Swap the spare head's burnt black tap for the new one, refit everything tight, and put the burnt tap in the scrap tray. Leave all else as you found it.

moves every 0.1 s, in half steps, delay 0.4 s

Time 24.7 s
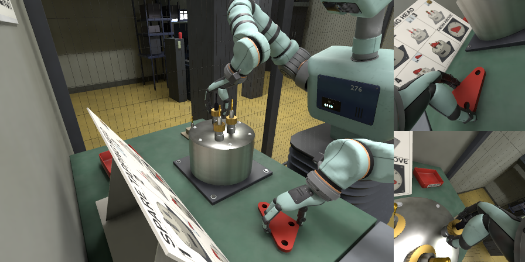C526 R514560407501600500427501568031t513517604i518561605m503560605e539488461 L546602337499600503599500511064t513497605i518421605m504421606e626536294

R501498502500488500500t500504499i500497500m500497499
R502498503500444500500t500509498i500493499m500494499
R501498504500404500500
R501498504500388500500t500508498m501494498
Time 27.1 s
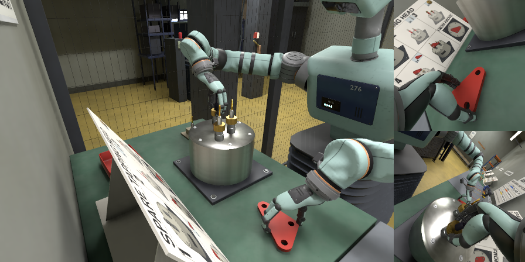C526 R513559408499600501542501409028t513520604i518562605m503559606e522533492 L546602337499600503599500511064t513497605i518421605m504421606e626536294

R504496499498618501500m501501500
R503496501498618501500t500498500 Lt503466495m499511499
R502496499500618500500
R502496499501618502500
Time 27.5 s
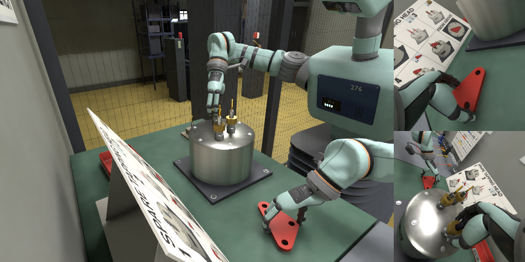C526 R513559408501600501455501410034t513517604i518563605m503563605e527525502 L546602337499600503599500511064t513497605i518421605m504421606e626536294

R502496499501618502500
R503496501503618501500e533412385
R506496501506612501500t500503500i500497500m500497500e567390377
R504494502504590502500t500505500i500495500m500495500e585394389
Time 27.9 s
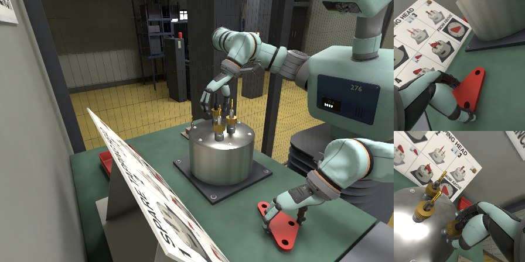C526 R513559408502600499405501468036t513516604i518563605m503564605e526514490 L546602337499600503599500511064t513497605i518421605m503421605e626536294

R499488503501562504500m500495500e575426418
R498490504499534503500t499504500i499500500m500495500e541466450
Rm500495500e513494479
Rt500503501i500501500m500501500
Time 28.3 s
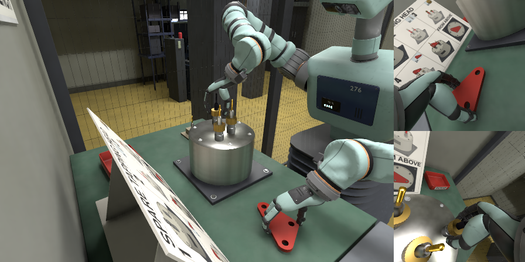C526 R514560407502600500419501558033t513516604i518562605m504562605e534494467 L546602337500600503599500511064t514497605i518421605m503421605e626537294

R501496502501490502500t500500501i500498500m500499500 Lt501466495
R502496503501446502500t501505499i500495499m500498499
R502498503500402500500t501506498i500494499
R502498503499386498500t500507498m500496499
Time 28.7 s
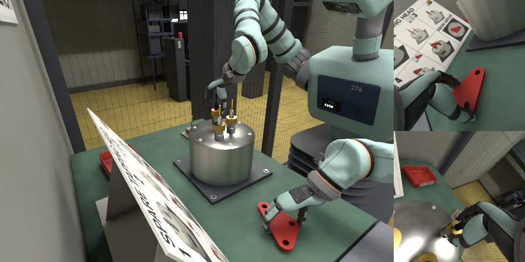C526 R513559407501600499433501574027t513520604i517561605m503557606e545483456 L546602337499600503599500511064t514497605i518421605m503421605e626537294

R502498503497384499500t499508498i500494499
R501498502497384499500t499509498i500493499m501495499
R501498502499384498500t499511497i500493498m501494498
R502498503499384498500t500512497i499492498
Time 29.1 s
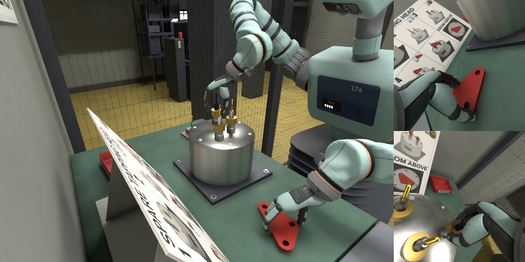C526 R513559407501600501405500532025t514521604i518560605m503558605e541486467 L546602337499600503599500511064t513497605i518421605m503421605e626537294

R502498503497384499500t500514496i499492498m500494498
R501498502497384499500
R501498502499384498500 Lt500466495m501511500
R501498502499384498500
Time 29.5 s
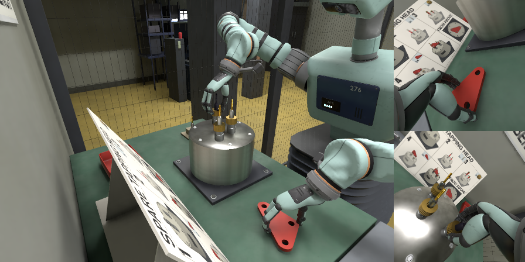C526 R513559407501600501416501446024t513522604i518558605m504558605e533501491 L546602337499600503599500511064t513497605i518421605m503421605e626537294

R500498500498384497500
R502498499499384496500
R503496498499388496500t499509498i500494499m501495499
R506496498499410496500t500503500i500498500m500499500e464562423
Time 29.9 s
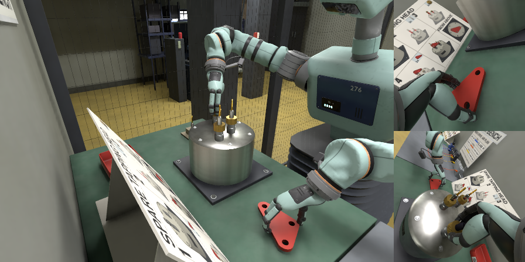C526 R513559408499600502479501402024t514522604i517559605m503558605e531512502 L546602337499600503599500511064t513497605i518421605m503421605e626537294

R506498498499450498500t500499500i500501500m500501500e470596441
R503498501502524499500i500502500m500502500e490572500
R503500501502590499500t499499500i500503500m500503500
R506498501502614499500t499498500i500503500m500503500 Lt503467495m500512499
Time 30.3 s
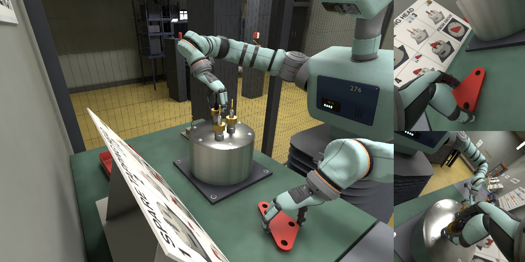C526 R513559408499600500568500426024t514522604i518559605m503558606e524521491 L546602337499600503599500511064t511497605i518421605m504420606e626537294

R504496502499616498500t500497500i500503500m500503500
R503496501497616499500i500501500
R504498499499616498500t500497500m500502500
R503498498499618498500t499498500
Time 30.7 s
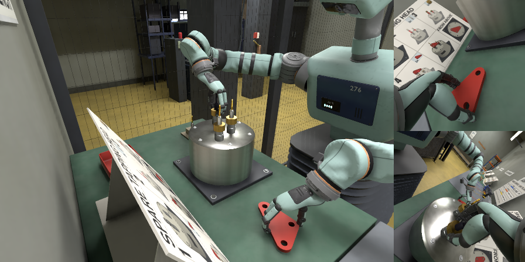C526 R513559408499600501542501409029t514520604i518561605m503560606e522534492 L546602337499600503599500511064t511497605i518421605m504420606e626537294

R503498498499618498500t499498500 Lt504466495
R503498498500620500500
R503496498501618502500i500501500
R503496498501618502500
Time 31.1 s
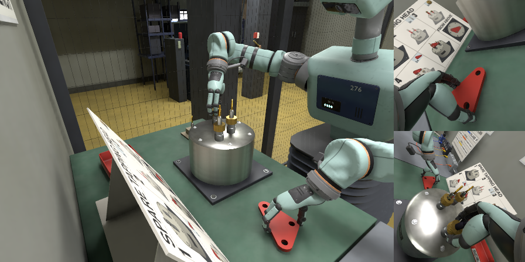C526 R513559408500600501456501410034t514517604i518563605m503563606e527525502 L546602337499600503599500511064t512497605i518421605m504421606e626537294

R503496501501618502500
R503496501503620501500e535408384
R503496501506612501500t500503500i500497500m500496499e565390379
R502494503504588502500t500505500i500495500m500494499e583398391
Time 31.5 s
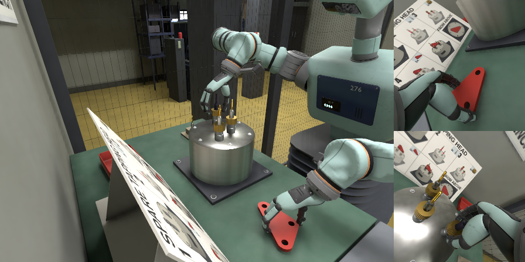C526 R513559407502600499402501478036t513515604i518563605m503564606e526514490 L546602337499600503599500511064t513497605i518421605m504421606e626537294

R502490503502562503500i500495500e574428416
R499490503499534503500t500504500i500495500m500495500e541468450
Rt500504500i500499500m500501500
Rt500501500m500501500
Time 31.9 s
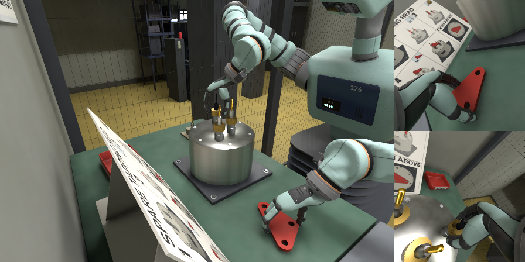C526 R514560407502600500419501558033t513516604i518562605m503562605e534493467 L546602337499600503599500511064t513497605i518421605m504421606e626536294

Rt500505499i500495499m500498500
R502496503501488502500t501512497i500491498m500495499
R502496503500446500500t501511497
R502498503500404500500t500509498i499493499m501497499
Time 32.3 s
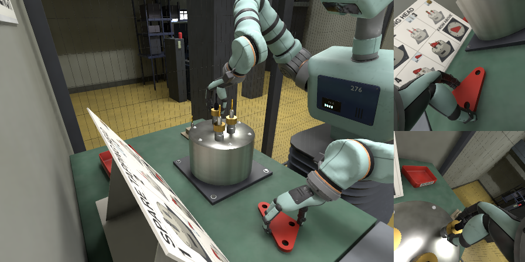C526 R513559407501600499433501574027t513520605i518560606m503559605e545484456 L546602337499600503599500511064t513497605i518421605m504421606e626537294

R501498504498386501500t500509498i499492498
R502496503499384498500t500511497i499491498m501496499
R501498502499384498500t500513496i500490497m500495498
R501498502497384499500t500514496i500489497
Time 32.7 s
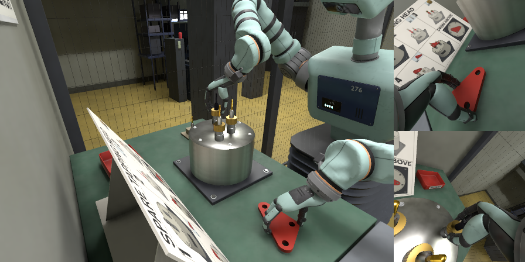C526 R513559407501600500415500552024t514522604i518559605m503558605e543484461 L546602337499600503599500511064t513497605i518421605m504421606e626537294

R504496502497384499500
R504496502499382498500t501515496
R501498502499382498500
R501498502497384499500
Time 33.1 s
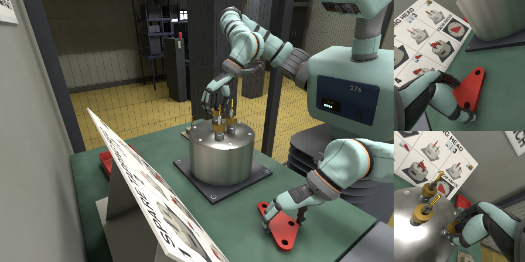C526 R513559407501600501406501466024t513521604i518558605m503558605e534497486 L546602337499600503599500511064t513497605i518421605m504421606e626537294

R501496502497384499500
R500496500498384497500
R502498499499384496500
R504496499498388497500t500510498i499493499m500496499
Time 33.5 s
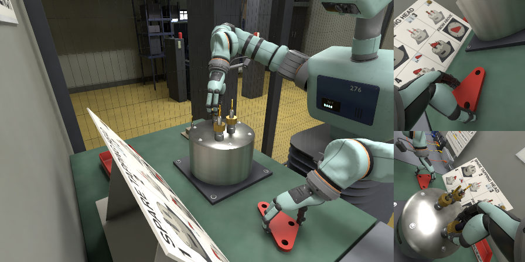C526 R513559408500600502468501405024t513522604i518558605m503558605e532510502 L546602337499600503599500511064t513497605i518421605m504421606e626537294

R506496498499410498500t500503500i500498500m500499500e466560424
R506496498501450497500t500499500i500501500m500501500e469596436
R503498501501526497500i500502500m500502500e489574498
R503500501502590499500t499499499i500503500m500503500
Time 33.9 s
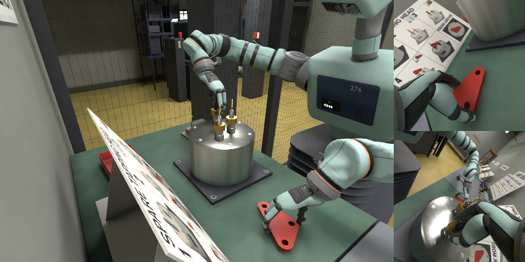C526 R513559408499600500553501415024t514522604i518558605m503558605e526520495 L546602337499600503599500511064t513497605i518421605m504421606e626537294

R504498502502612499500t500498500i500503500m500503500 Lt501466495m500511499
R504496502500616500500t500497500i500503500m500503500
R504498499499618498500t500497500
R504498499497618499500t499497500m500502500
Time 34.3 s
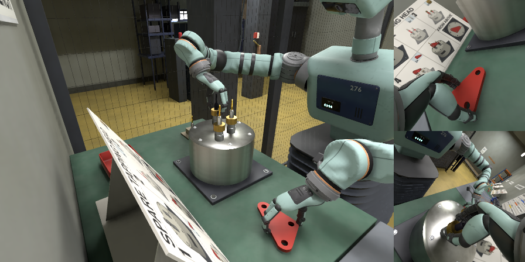C526 R513559407500600500560500420027t514520604i518560606m503559605e521534488 L546602337500600503599500511064t513497605i518421605m504421606e626536294

R504498499499616498500
R503496498499618498500
R503496498500618500500
R502496499501618502500
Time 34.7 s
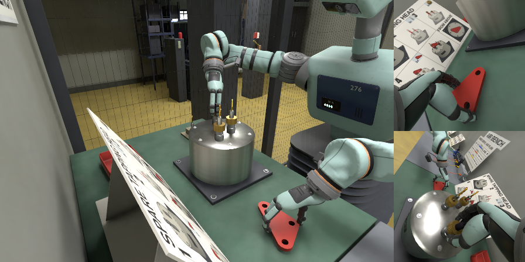C526 R513559408500600501476501403033t514517604i518563606m503563605e526528501 L546602337499600503599500511064t513497605i518421605m504421606e626536294

R502496499501618502500
R503496501501616502500
R503496501504606502500m501500500
R503496501504596502500e542418399
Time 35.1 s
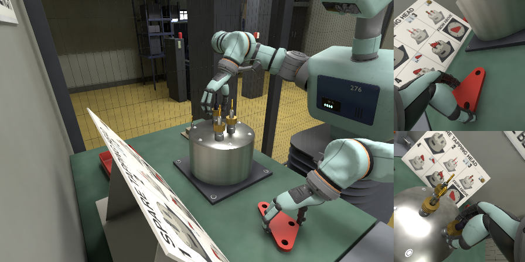C526 R513559408502600500410501457036t513516604i518564606m503564605e527517495 L546602337499600503599500511064t513497605i518421605m504421606e626537294

R504496502503584501500t500505500i500494500m500495500e568404401
R502494503503570501500m500495500e581412409
R499490503501546502500i500494500m500495500e560446432
R501492502499520503500t500504500i500499499m500495500e526480468
